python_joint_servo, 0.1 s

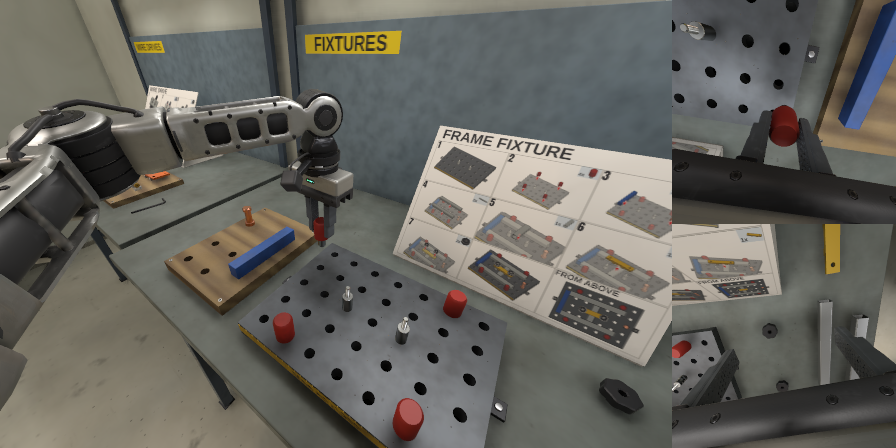R joints 140 57 -127 93 -65 96 -139, 432 -340 216, 0 0 -100, -20 -98 0, 110. L joints 100 37 -93 85 97 -94 28, 502 189 112, 0 0 -100, 34 94 0, 29. Torso joints 355. Base. Head 19 34. Camera 124 29 397, 78 27 -56, 32 -95 0
right.servo_j([2.445, 0.990, -2.219, 1.624, -1.128, 1.671, -2.435])
right.gripper.move(0.110)
left.servo_j([1.740, 0.653, -1.622, 1.487, 1.699, -1.639, 0.493])
left.gripper.move(0.029)
torso.move(0.355)
base.move(0.000, 0.000, 0.000)
head.move(0.330, 0.596)

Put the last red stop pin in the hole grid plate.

right.servo_j([2.446, 0.989, -2.218, 1.625, -1.127, 1.670, -2.434])
left.servo_j([1.715, 0.528, -1.611, 1.430, 1.689, -1.626, 0.596])
left.gripper.move(0.017)
